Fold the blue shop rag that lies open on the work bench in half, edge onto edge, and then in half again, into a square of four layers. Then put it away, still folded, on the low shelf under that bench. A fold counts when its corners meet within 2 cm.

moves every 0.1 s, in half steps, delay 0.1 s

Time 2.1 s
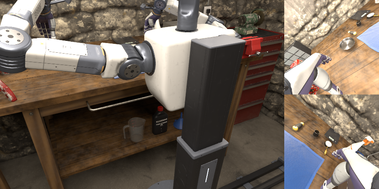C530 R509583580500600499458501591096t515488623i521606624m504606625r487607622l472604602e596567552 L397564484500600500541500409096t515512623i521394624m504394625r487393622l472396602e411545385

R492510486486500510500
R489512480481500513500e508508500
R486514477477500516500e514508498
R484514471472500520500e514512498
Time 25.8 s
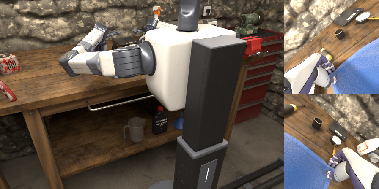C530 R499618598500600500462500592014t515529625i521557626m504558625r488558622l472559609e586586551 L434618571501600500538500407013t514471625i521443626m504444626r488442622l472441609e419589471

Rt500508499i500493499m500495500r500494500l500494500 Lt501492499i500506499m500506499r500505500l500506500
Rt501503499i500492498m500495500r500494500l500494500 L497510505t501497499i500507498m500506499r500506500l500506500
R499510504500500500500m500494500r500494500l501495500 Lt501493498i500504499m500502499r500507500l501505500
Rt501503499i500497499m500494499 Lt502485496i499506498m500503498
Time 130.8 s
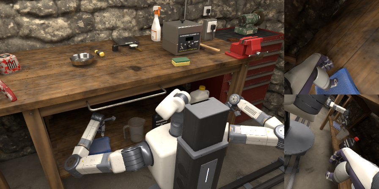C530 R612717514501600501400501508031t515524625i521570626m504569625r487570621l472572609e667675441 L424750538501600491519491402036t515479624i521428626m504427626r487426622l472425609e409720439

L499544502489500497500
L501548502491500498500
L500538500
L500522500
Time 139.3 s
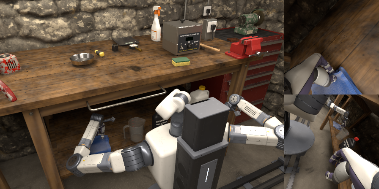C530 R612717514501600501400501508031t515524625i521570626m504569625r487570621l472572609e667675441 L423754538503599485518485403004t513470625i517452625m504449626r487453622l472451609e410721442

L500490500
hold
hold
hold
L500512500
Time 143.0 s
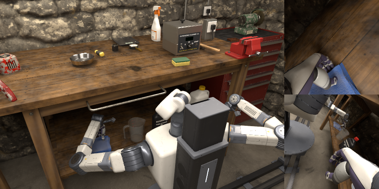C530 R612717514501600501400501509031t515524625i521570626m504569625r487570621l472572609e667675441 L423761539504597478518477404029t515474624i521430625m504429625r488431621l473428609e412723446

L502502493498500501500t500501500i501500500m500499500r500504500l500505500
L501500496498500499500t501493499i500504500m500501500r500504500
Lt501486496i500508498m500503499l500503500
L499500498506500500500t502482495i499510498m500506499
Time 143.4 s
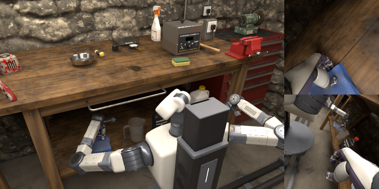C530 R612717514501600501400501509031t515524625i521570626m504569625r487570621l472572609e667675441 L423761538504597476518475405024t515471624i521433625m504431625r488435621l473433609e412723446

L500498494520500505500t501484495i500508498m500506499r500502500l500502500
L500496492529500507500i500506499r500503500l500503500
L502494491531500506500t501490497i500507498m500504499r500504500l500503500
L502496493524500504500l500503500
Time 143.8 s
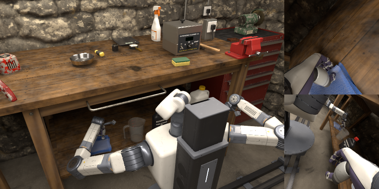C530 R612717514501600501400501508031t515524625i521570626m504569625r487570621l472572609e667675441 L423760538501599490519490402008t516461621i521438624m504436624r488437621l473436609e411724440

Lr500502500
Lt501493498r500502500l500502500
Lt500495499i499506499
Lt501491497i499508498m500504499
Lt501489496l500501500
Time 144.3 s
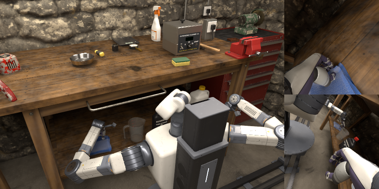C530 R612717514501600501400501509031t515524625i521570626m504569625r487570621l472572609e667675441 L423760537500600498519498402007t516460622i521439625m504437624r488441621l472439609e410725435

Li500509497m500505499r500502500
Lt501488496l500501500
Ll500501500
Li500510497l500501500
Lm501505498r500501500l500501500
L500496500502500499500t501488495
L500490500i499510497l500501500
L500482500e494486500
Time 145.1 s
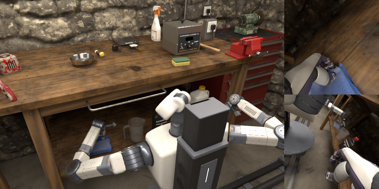C530 R612717514501600501400501508031t515524625i521570626m504569625r487570621l472572609e667675441 L423759537500600498519498402006t516460622i522439625m504438625r488443622l472441609e410725434

L500472500r500501500
L498466501t501487495
L500466500
L500474500499502498500
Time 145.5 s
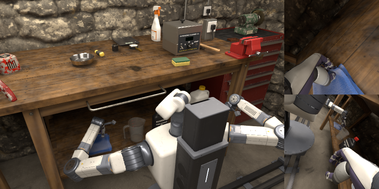C530 R612717514501600501400501508031t515524625i521570626m504569625r487570621l472572609e667675441 L423753537500600498519498402006t516460622i521439625m504438625r488443622l472442609e409722435

L500486500
L500496500500500500500
L500500500
hold
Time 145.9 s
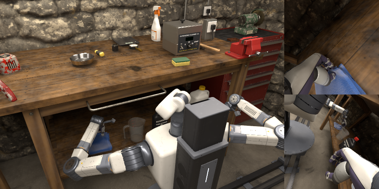C530 R612717514501600501400501508031t515524625i521570626m504569625r487570621l472572609e667675441 L423751537500600498518498402006t516460622i521439625m504438625r488443622l472442609e408721435

hold
L500518500
L501534502
L501540502
L500532500
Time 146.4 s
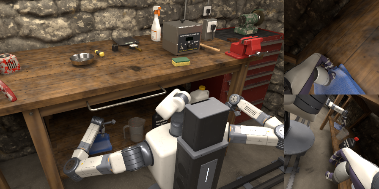C530 R612717514501600501400501509031t515524625i521570626m504569625r487570621l472572609e667675441 L423754537500600498518498402006t516460622i521439625m504438625r488443622l472442609e409722435

L499522498
L500512500
L499506502t500495498i500505498m500501499r499496500l500496500
L499506504498500501500t499509501i500495500m500494500r499488500l500491501
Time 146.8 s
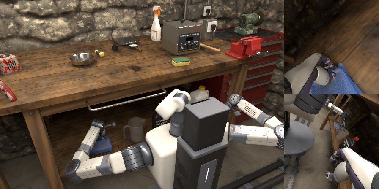C530 R612717514501600501400501509031t515524625i521570626m504569625r487570621l472572609e667675441 L423759537500600498518498402006t516460622i521439625m504438625r488443622l472442609e409724434

L498504507496500499500t499519502i500488500m500489500r500484500l500486500
L499502511496500499500t499521502i500487500m500489500l500490500
L499502511496500499500t500519501r500493500l500492499
L498502509496500499500t500513500i500497500r500497500l500495500
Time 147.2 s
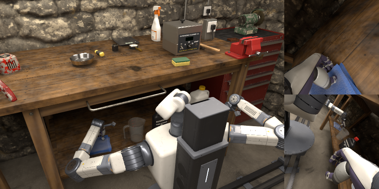C530 R612717514501600501400501509031t515524625i521570626m504569625r487570621l472572609e667675441 L423760539501600496518496402030t515474624i521429625m504429625r487428622l472429610e410724437

L496502509496500499500t500509500l500496500
L498500509
L498500509498500499500t499502500m500501500
L498502507496500499500t500500501
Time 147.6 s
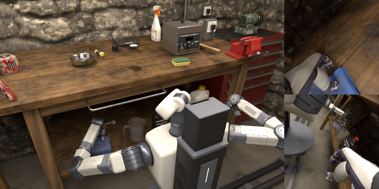C530 R612717514501600501400501508031t515524625i521570626m504569625r487570621l472572609e667675441 L423760541501600493518493402045t515486624i521426625m504426625r487426622l472424610e411724440

L498502507t500498500
Lt500496500
Lt500495500
L501500502t500494500
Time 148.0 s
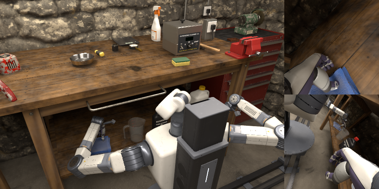C530 R612717514501600501400501508031t515524625i521570626m504569625r487570621l472572609e667675441 L422760542502600491518491402045t515486624i521426625m504426625r487425622l472424609e411724442

hold
Lt500495500
hold
Lt500496500
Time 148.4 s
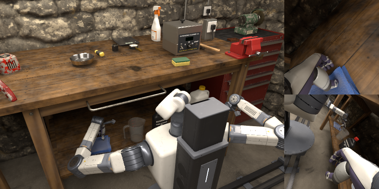C530 R612717514501600501400501508031t515524625i521570626m504569625r487570621l472572609e667675441 L422760542502600491518491402040t515481624i521426625m504426625r487425622l472424609e411724442

hold
Lr500505500l500505500
L499502498t501491499i500504500m500502500r500506500l500506500
L499504496498498501500t500495500m500504501l500504500
L498504494i500504500l500502500
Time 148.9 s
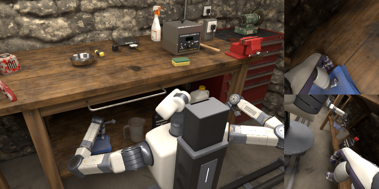C530 R612717514501600501400501508031t515524625i521570626m504569625r487570621l472572609e667675441 L422760542502600491518491402033t515476624i521428625m504427625r487430622l472428610e411724442

L501502496500500500500t500497500i500504500m500504500r500504500l500504500
L501502496t500497500i500504500m500505500
Li500504500
L499502498t500496499i500501500m500501500r500503500l500503500
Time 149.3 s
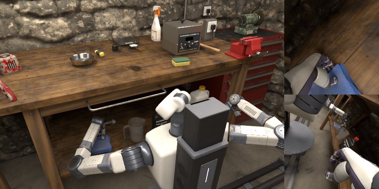C530 R612717514501600501400501509031t515524625i521570626m504569625r487570621l472572609e667675441 L422760541502600491519491402024t515472624i521433625m504433625r487434622l472432610e411724441

Lt501488497i500505499m500503499r500504500l500504500
Lt501481494i499509498m500505498
Lt501482494
Lt501487496i500507498m500504499r500502500l500502500
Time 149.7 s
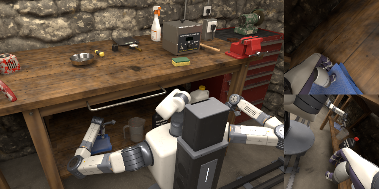C530 R612717514501600501400501508031t515524625i521570626m504569625r487570621l472572609e667675441 L422760541502600491519491402008t516461622i521439624m504437624r487438622l472436610e411724441

Lm500503499r500502500
Lt501491497i500506498m500504499l501502500
Lt501490497i500507498r500502500l501502500
Lm500504499
L501494502r500502500
L501486502t501489496i499508498m500504499l500502500
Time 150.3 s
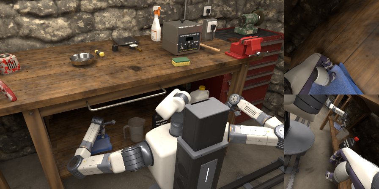C530 R612717514501600501400501508031t515524625i521570626m504569625r487570621l472572609e667675441 L422760541502600491519491402005t516459622i521439624m504439624r487441622l473439610e411724441

L501476502m500504499r500502500
L500470500m500505499
L500466500i500509497l500501500
L502468499t501488495r500501500
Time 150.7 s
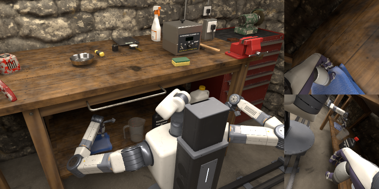C530 R612717514501600501400501509031t515524625i521570626m504569625r487570621l472572609e667675441 L422756541502600491519491402004t516459622i521440625m504440625r487443622l473441610e411723442

L500480500m501505498l500501500
L500492500
hold
hold
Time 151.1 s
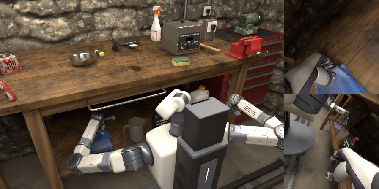C530 R612717514501600501400501508031t515524625i521570626m504569625r487570621l472572609e667675441 L423751541502600491519491402003t516459622i521440625m504440625r487444622l473442610e410721442

Li499509497r500501500
L500510500
L500526500
L499536498
L500534500
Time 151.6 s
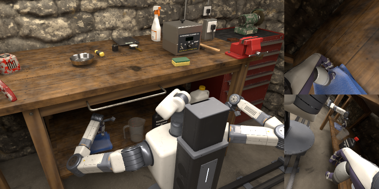C530 R612717514501600501400501508031t515524625i521570626m504569625r487570621l472572609e667675441 L423755541502600491519491402003t516459622i521440625m504440625r487445622l473442610e410722442

L500528500
L500518500
L500510500t501491497i500507498m500503499r500498500l500499500
L499506502502500499500t500503500i500499500m500496500r500491500l499492500
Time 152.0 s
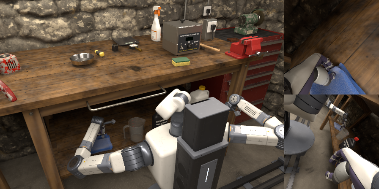C530 R612717514501600501400501508031t515524625i521570626m504569625r487570621l472572609e667675441 L422759541502600491519491402003t516459622i521440625m504440625r488445622l473442610e411724441

L500504506504500501500t499517502i500490500m500489500r500488500l499486500
L500502506504500501500t499521502i500487500m500487500r500485500l498485500
L500500508504500501500t499521502i500487500m500490500r500489500l501490500
L498498509504500501500t500516501i500494500l501494500
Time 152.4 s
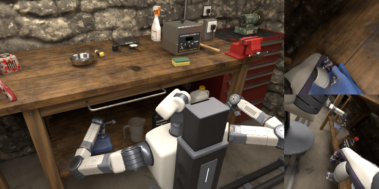C530 R612717514501600501400501509031t515524625i521570626m504569625r487570621l472572609e667675441 L422760542501600494518493402029t515473624i521429625m504429625r487430622l471427610e411725441

L498498509506500500500t500512500
L500500506507500502500t500508500
L500500506507500502500t500504500
L500498506t500501501
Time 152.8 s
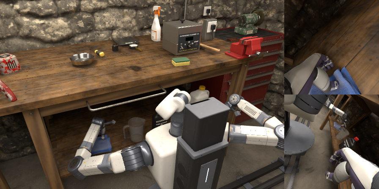C530 R612717514501600501400501509031t515524625i521570626m504569625r487570621l472572609e667675441 L422759544500600498519498402045t515486624i521426625m504426625r487426622l472424610e412725441

L500498506504500501500t500499501
L500498506t500497500
Lt500496500
L499500502502500499500t500495500
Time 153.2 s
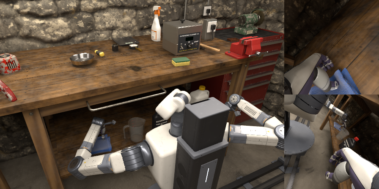C530 R612717514501600501400501508031t515524625i521570626m504569625r487570621l472572609e667675441 L422759545500600500519500402045t515486624i521426625m504426625r487426622l472423610e412725441

Lt500495500
Lt500495500
Lt500495500
hold
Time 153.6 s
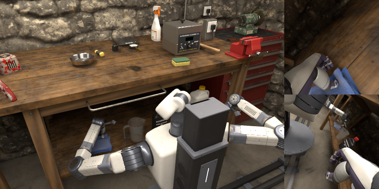C530 R612717514501600501400501508031t515524625i521570626m504569625r487570621l472572609e667675441 L422759545500600501519501402041t515482625i521426625m504426625r487426622l472423610e412725441

hold
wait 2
L501502498t500496499i500501500m500502500r500502500
L500504494i500500501m499500500r500504500l500505500
L502504491t501490498i500503500m500502500
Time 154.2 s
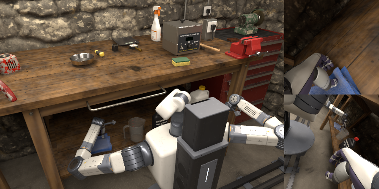C530 R612717514501600501400501508031t515524625i521570626m504569625r487570621l472572609e667675441 L422759545500600501519501402037t515478624i521426625m504427625r487427622l472424610e412725440

L502502493t500496500i500505500m500504500r500506500l500508499
L502502493i500505500r500505500l500504499
L500502492t500499501i500504500m500504500l500504500
Lt500498501i500505500m500504500
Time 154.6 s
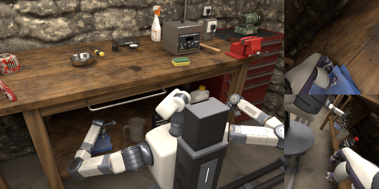C530 R612717514501600501400501509031t515524625i521570626m504569625r487570621l472572609e667675441 L422759543500600501518501402027t515473624i521431625m504431625r487434622l472431609e411726439

Lt500502500i500501500m500499500r500502500l500502500
Lt500496499i500504499m500501500r500503500l500503500
Lt500497500i500504500m500504500r500505500l500505500
Lt500498500m500504500r500506500l500505500
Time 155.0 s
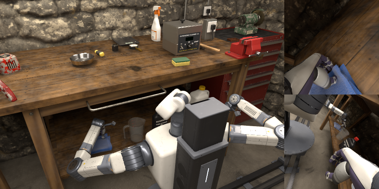C530 R612717514501600501400501509031t515524625i521570626m504569625r487570621l472572609e667675441 L422759543500600501519501402022t515470624i521435625m504432625r487436622l472435609e411726438

L500500500t500498501i500503501m500504501r500506500l500505500
Lt500497500i500504500m500504500r500506500l500505500
Li500505500m500505500r500506500l500505500
Lt500495500i500506500m500506500r500506500l500506500
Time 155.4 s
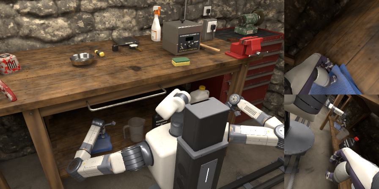C530 R612717514501600501400501508031t515524625i521570626m504569625r487570621l472572609e667675441 L422759543500600501519501402014t515468624i521439625m504438625r487444622l472441609e411725438

Li500505500m500505500r500506499l500506500
Lt500495500i500506500m500505500r500506499l501506500
Lt500494500i500506500m500506500l501505500
Lt500493499i500507499r500503500
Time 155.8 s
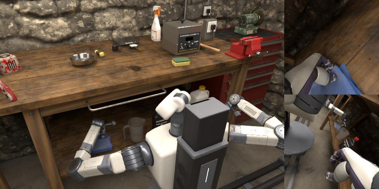C530 R612717514501600501400501508031t515524625i521570626m504569625r487570621l472572609e667675441 L422759543500600501519501402006t515466625i521445626m504444626r487451621l472448609e411725438

Lt500492499i500508498m500506499
Lt500492499m500506499
Lt500495499i500504499m500502499
Lt501486496i499508497m500504498
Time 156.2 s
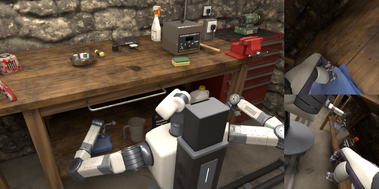C530 R612717514501600501400501509031t515524625i521570626m504569625r487570621l472572609e667675441 L422759543500600501519501402000t515464626i521449626m504448626r487453622l473451609e411725438

Lt502478492i498512495m501506497
Lt502474489i498514494m501508496
Lt502474490
hold
Lm500506497
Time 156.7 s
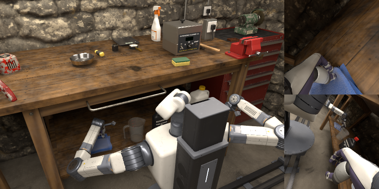C530 R612717514501600501400501509031t515524625i521570626m504569625r487570621l472572609e667675441 L422759543500600501519501402000t515464626i520450625m504450626r487453622l473451609e411725438

hold
hold
L500496500500502500500
L500488500
L500476500
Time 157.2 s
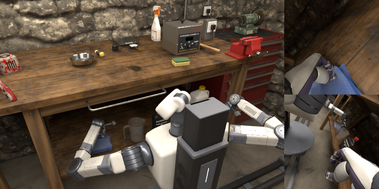C530 R612717514501600501400501508031t515524625i521570626m504569625r487570621l472572609e667675441 L422759543500600501518501402000t514463625i520448626m504449626r487453622l473451609e411725438

L501470502
L501466502
L500468500
L500480500
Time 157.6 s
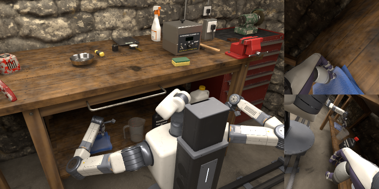C530 R612717514501600501400501509031t515524625i521570626m504569625r487570621l472572609e667675441 L422753543500600501518501402000t514462625i520448626m504449626r487453622l473451609e410723439

L500492500
hold
hold
hold
L499488496
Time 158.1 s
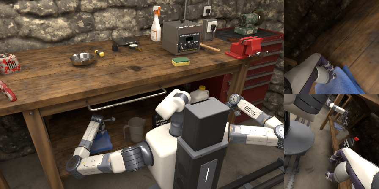C530 R612717514501600501400501508031t515524625i521570626m504569625r487570621l472572609e667675441 L422751543500600501518501402000t515462625i520448626m504449626r487453622l473451609e410723440

L497474490502498499500
L496468485
L495470483e488480487
L495474481
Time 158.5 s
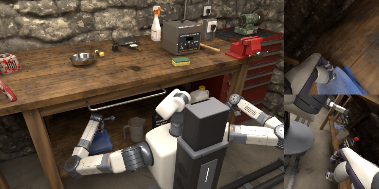C530 R612717514501600501400501508031t515524625i521570626m504569625r487570621l472572609e667675441 L422746540500600502519502402000t514462625i520448626m504449626r487453622l473451609e409721438

L497478482
L499486488
hold
hold
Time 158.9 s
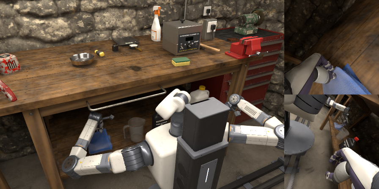C530 R612717514501600501400501508031t515524625i521570626m504569625r487570621l472572609e667675441 L421742537500600502519502402000t514462625i520448626m504449626r487453622l473451609e407718436

L498500501
hold
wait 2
L507518494498500501500
L513536486
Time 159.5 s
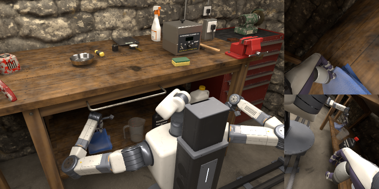C530 R612717514501600501400501509031t515524625i521570626m504569625r487570621l472572609e667675441 L421742538500600502519502402000t514462625i520448626m504449626r487453622l473451609e407718435

L517550485
L515554486
L512552491
L509546494
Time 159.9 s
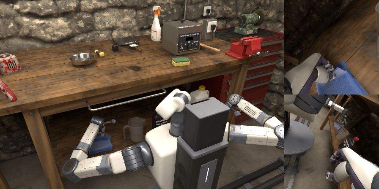C530 R612717514501600501400501509031t515524625i521570626m504569625r487570621l472572609e667675441 L424751535500600501518501402000t514462625i520448626m504449626r487453622l473451609e408721432

L508532498
L504522499
L502514501t502485494i501507497m500500498r500494501l498495501
L501510504t501502498i501492500m500489500r499484501l498485501
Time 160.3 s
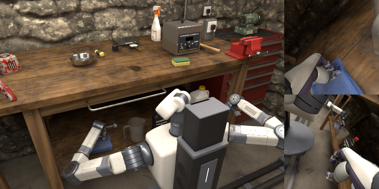C530 R612717514501600501400501509031t515524625i521570626m504569625r487570621l472572609e667675441 L425757534500600501519501402000t514462625i520448626m504449626r487453622l473451609e409724430

L500508506t500514499i501482499m500485500r499477500l499479500
L498506507t500517500i500482500m500481501r500480500
L498504507t500517500i500482499m501483500r502486499l501492499
L498502507t500512500i500489499m501488500r502491499l501495499
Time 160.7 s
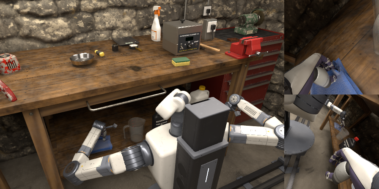C530 R612717514501600501400501509031t515524625i521570626m504569625r487570621l472572609e667675441 L425758535500600501518501402022t515472624i521434625m504435625r487433622l471431610e409724431

L500500508i500498500m501493500r500498500
L500498508i500502501m500501501r499501500
L498498507t501492499i500501500m499501500r499504501
L498498507t501482497i500504499m499503499
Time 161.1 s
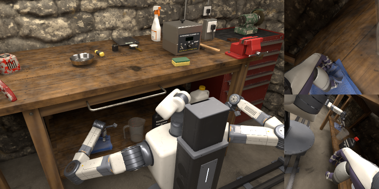C530 R612717514501600501400501509031t515524625i521570626m504569625r487570621l472572609e667675441 L425758537500600501518501402043t514483624i521426625m505424625r488426621l472427609e410725433

L497494505t502475495i500507498m500504498l500501500
L499486504m500504499
L501474502t501490498m500504500r500502500l500502500
L502466499500502500500t500500501i500501501r500503500l500503500
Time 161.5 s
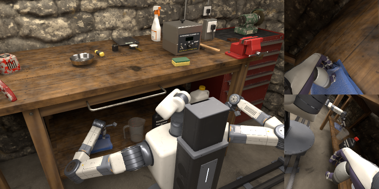C530 R612717514501600501400501508031t515524625i521570626m504569625r487570621l472572609e667675441 L425757538500600501519501402015t516461620i521433624m504429624r487429622l472427609e410724434

L500470500498510501500t499504503i500500501r500504500l500503500
L498480501498518501500t499506503i500499501l500503500
L498488501498526501500t499505502r500503500l500503500
L500486500498534501500t500504501m500501501l500503500
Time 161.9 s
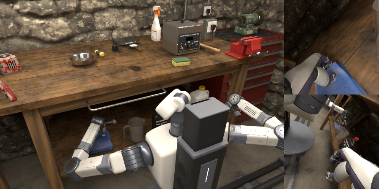C530 R612717514501600501400501508031t515524625i521570626m504569625r487570621l472572609e667675441 L425751538500600500512500401016t516463622i521433625m504431624r487433622l472430609e409722435

L501486504498536499500t500514501i500496500m500498501r500495500l500495500
L501490504496536499500t500504502i500503501m500503501r500502500l501502500
L503492505496538501500t500501501i500503501m500504501
L504496507496538501500i500504500m500505500
